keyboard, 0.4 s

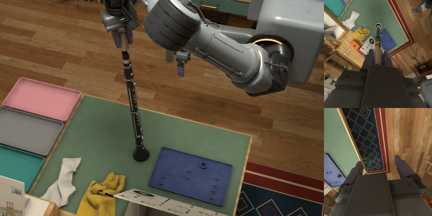R 53 1383 1231, 0 100 0, 31 0 95, 94. L -150 874 887, 0 100 0, 93 0 37, 29. Base. Camera 1592, -3 81 58, 100 4 0

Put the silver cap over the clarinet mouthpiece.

L> a1 f11 w3 x29
